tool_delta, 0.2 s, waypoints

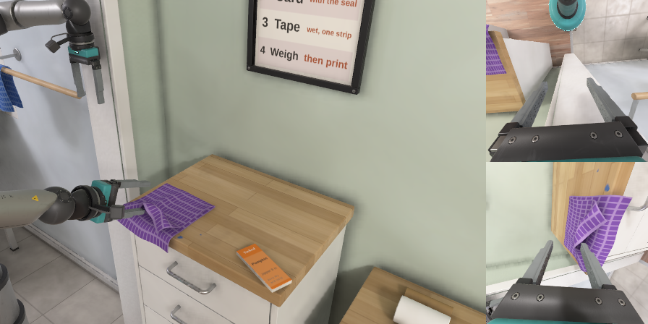R -222 528 784, 49 42 76, -22 91 -36, 56. L -424 397 1099, 0 100 0, -82 0 58, 80. Camera 1617, 1 48 88, 100 -3 0

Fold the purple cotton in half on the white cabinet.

R501506501 L500500500
